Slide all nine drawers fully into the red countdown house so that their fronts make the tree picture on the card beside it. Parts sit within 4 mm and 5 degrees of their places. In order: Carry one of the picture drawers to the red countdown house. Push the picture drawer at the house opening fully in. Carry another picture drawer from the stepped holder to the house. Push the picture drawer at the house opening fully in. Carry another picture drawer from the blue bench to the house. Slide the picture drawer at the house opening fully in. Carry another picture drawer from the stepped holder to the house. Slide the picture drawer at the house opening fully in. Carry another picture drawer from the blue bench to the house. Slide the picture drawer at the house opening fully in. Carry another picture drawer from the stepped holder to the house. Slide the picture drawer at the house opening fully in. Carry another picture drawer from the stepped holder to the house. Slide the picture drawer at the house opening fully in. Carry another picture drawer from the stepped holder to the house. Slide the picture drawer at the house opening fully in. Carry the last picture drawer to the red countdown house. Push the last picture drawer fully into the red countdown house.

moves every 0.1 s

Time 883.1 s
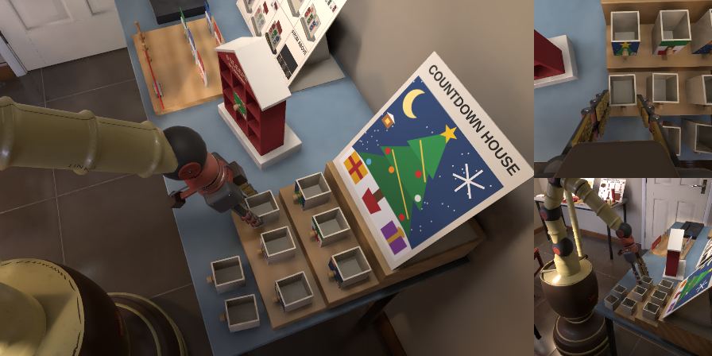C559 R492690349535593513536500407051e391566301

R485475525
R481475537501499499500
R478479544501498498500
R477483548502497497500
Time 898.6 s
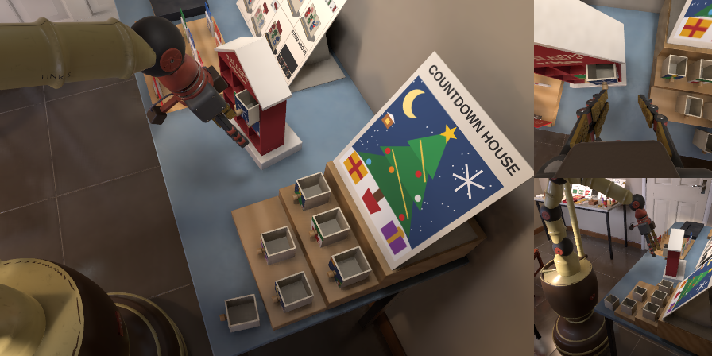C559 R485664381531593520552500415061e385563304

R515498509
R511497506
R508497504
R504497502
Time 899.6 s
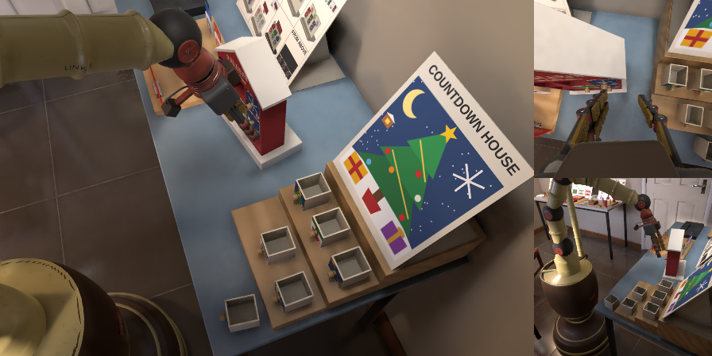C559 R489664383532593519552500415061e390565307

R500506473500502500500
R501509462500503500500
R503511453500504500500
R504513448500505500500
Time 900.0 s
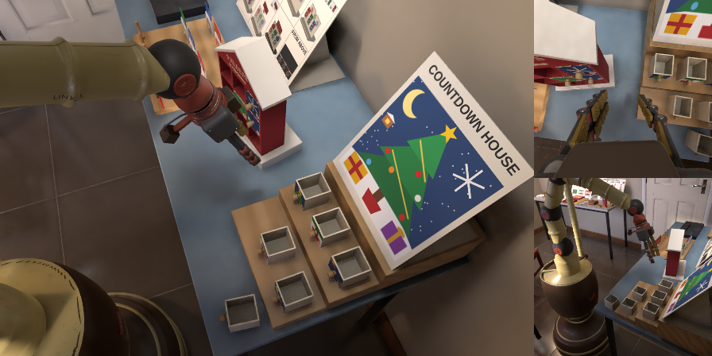C559 R490668369532593518549500413061e386564302

R506515446500506500500
R507516446500507500500
R508516446499509500500
R508516447499511499500
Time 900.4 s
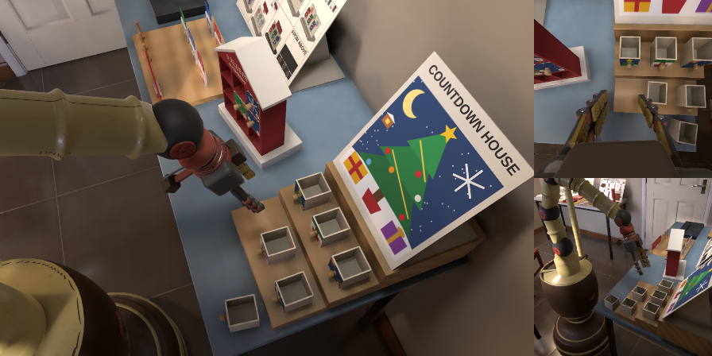C559 R493676346534593516540501408061e384564297

R508514451499510499500
R506512458499507500500
R505508469499504500500
R503505481
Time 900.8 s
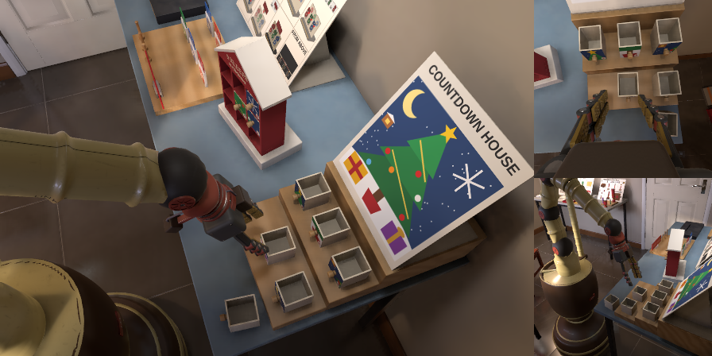C559 R495681330535593512530501405061e384564294

R501501491
hold
hold
hold
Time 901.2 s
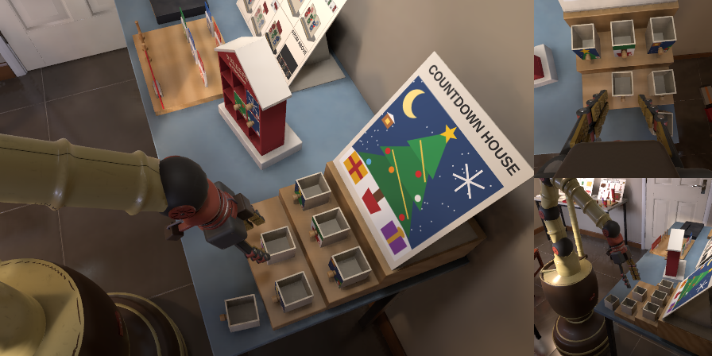C559 R496682327536593511530500404061e384564294

R501502499
R502505500
R504511501
R506515502
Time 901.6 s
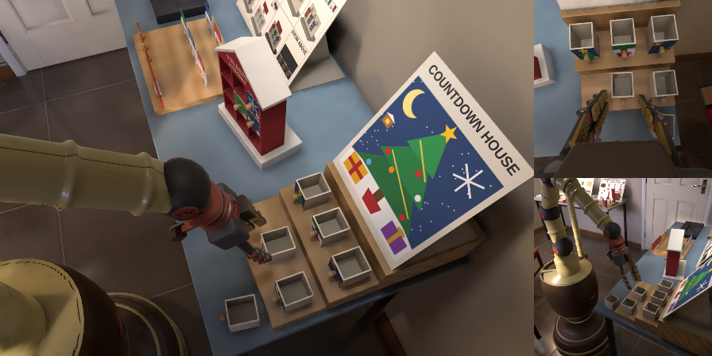C559 R497684327536593511529500404061e386565295

R507518502
R507517502
R504512501
R502506500
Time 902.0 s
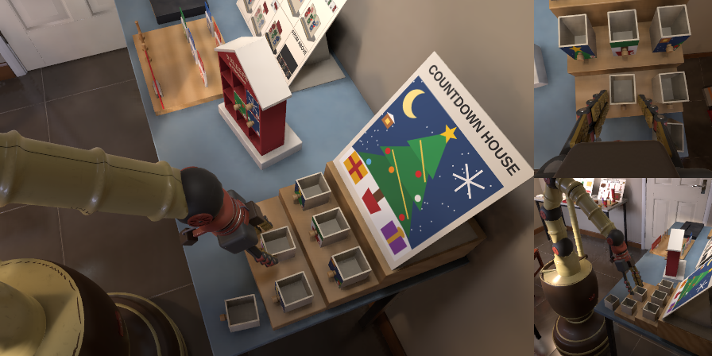C559 R500692328536593511529500404061e393567297

R500502499
hold
hold
R500498499500500500480
R500499499
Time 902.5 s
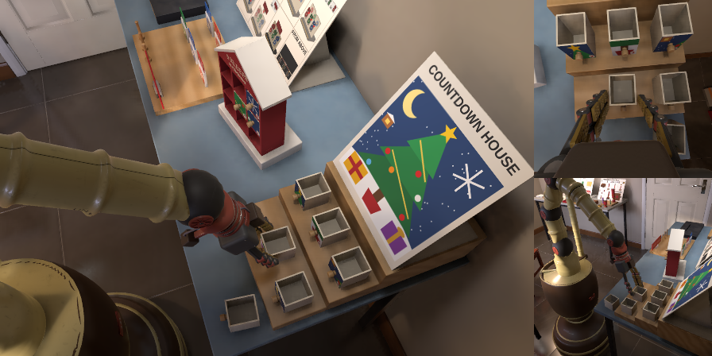C559 R500693328536593511529500404061e393567297

hold
hold
hold
hold
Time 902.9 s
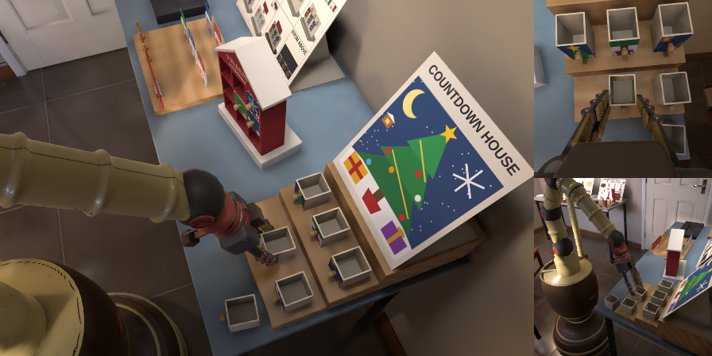C559 R500693328536593511529500404052e394567297

hold
hold
hold
hold
R497495502
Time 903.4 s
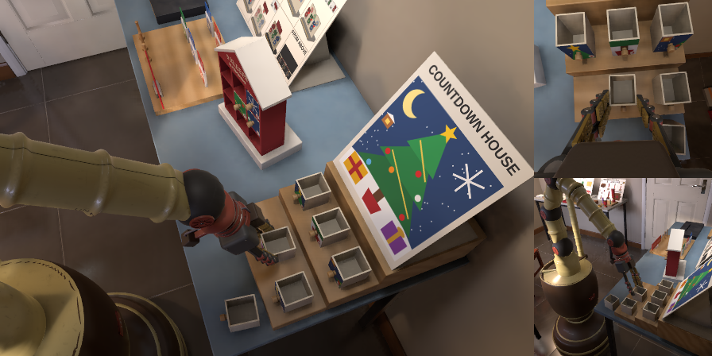C559 R500693328536593511529500404051e394567297

R494491506
R489488516
R484488526
R480490537501499499500
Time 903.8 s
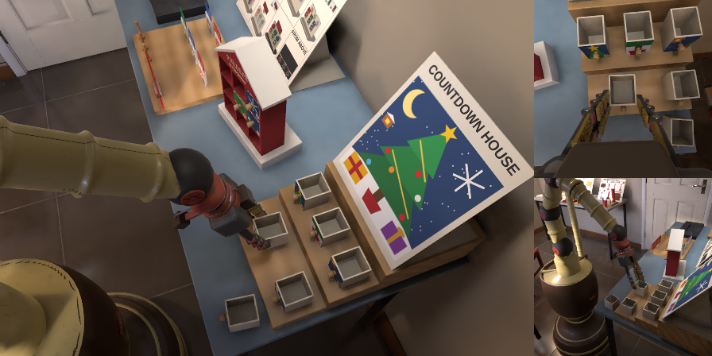C559 R496689337536593511529500404051e390566298

R478493543501498499500
R477496546501497499500
R478498547501497499500
R478500547502497499500
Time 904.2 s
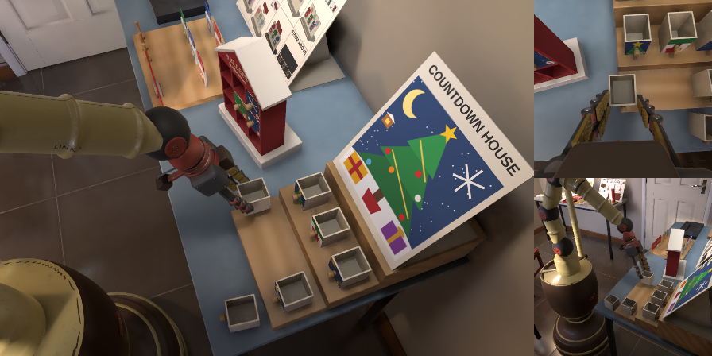C559 R487688357538592512532499405051e386566301

R479501547502497499500
R480501547502496498500
R482501547502495497500
R486501543503494497500
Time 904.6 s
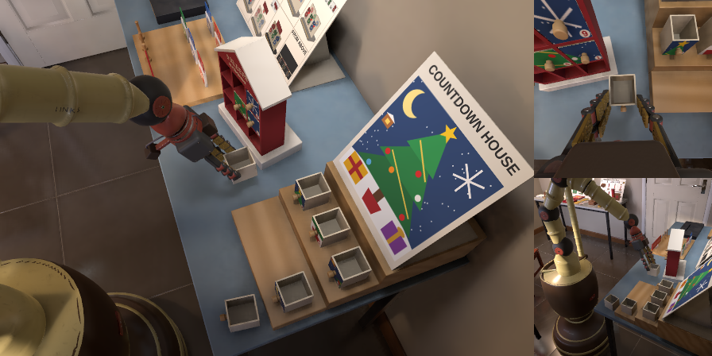C559 R479689377541590516538499407051e387567306

R490501537503494497500
R495499526503495498500
R498499516502497498500
Re506499508
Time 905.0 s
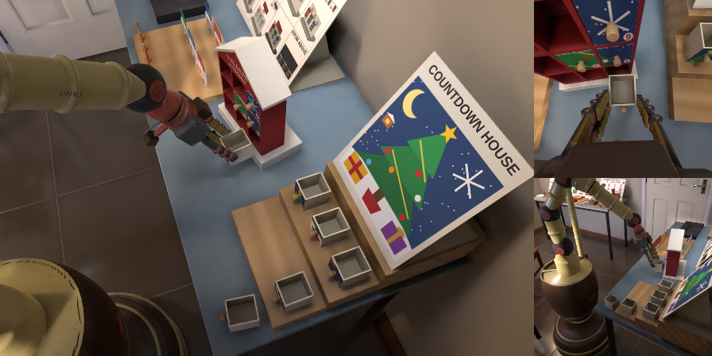C559 R477690388542588520543500410051e388569310

R500499501
R499498499
hold
hold
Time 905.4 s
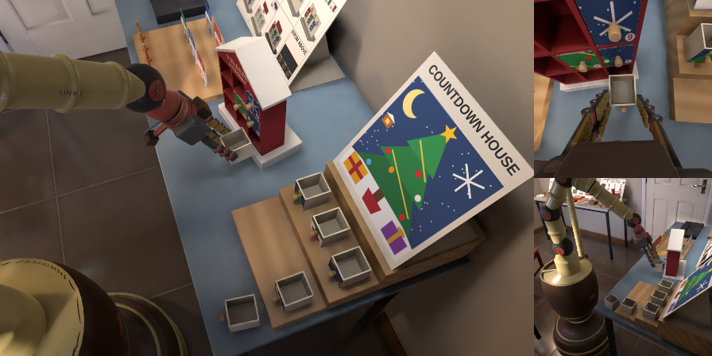C559 R477689388543588521543500410051e388568311

hold
R503499501
R506500503
R506500505
R505500505
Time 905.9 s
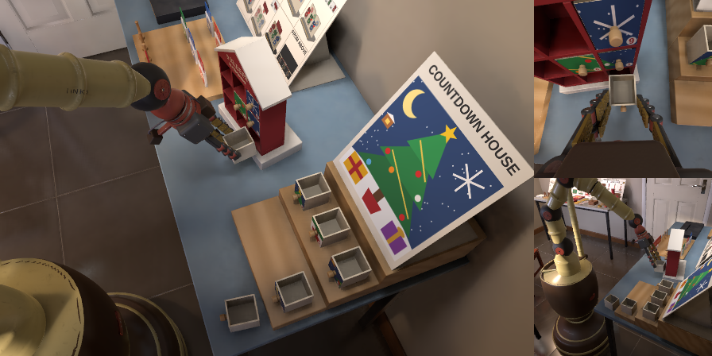C559 R479690389542588520543500410051e390569312

R504500505
R505501505500499500500
R509498504498496503500
R513495503497493506500
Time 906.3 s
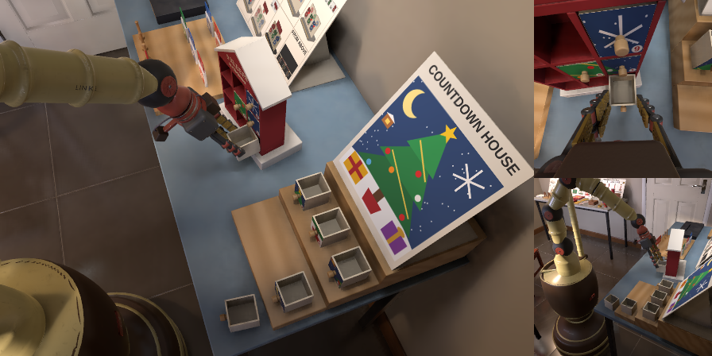C559 R481690391541589520545500411051e393570315

R516495505496493507500
R514496505497494505500
R508497502499496502500
hold
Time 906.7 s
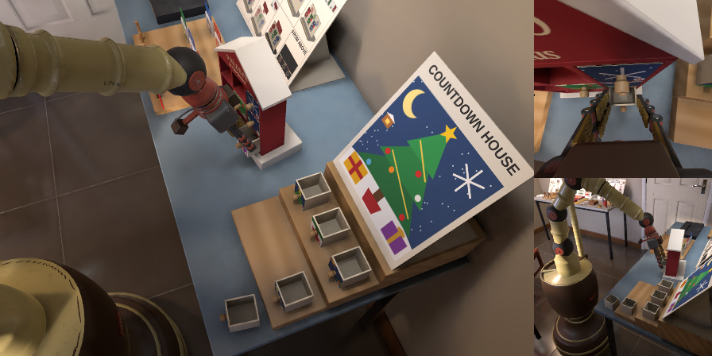C559 R487689394532593520553500415051e399571318

R499498498500500500500
hold
hold
R500498499500500500514
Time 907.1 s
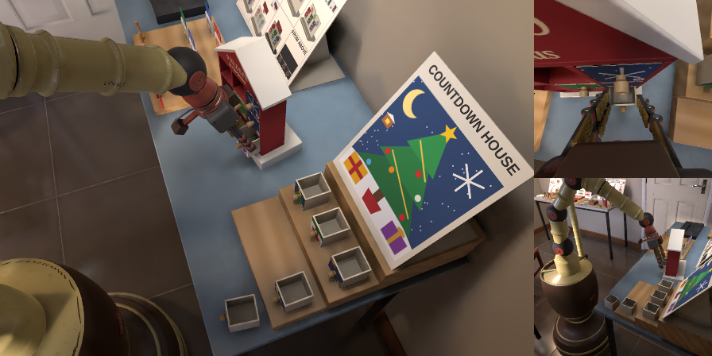C559 R487689393532593520553500415051e399571318

R500498499500500500510
hold
hold
R499498499
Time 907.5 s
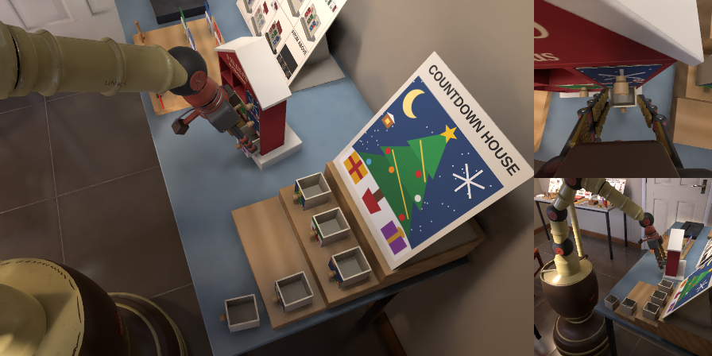C559 R487689393532593520553500415059e399571318

hold
hold
hold
hold
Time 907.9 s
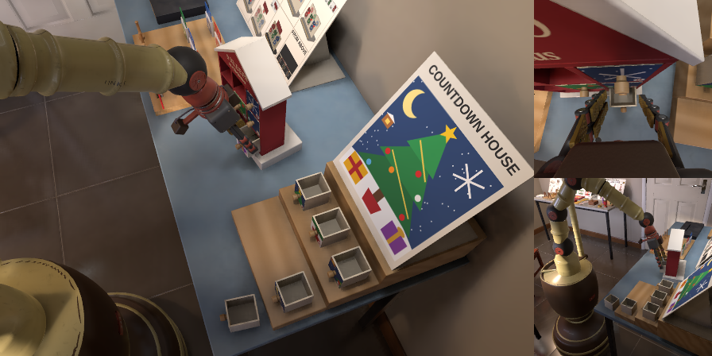C559 R487689393532593520553500415062e399571318

hold
R499498498
R495499496
R489500492
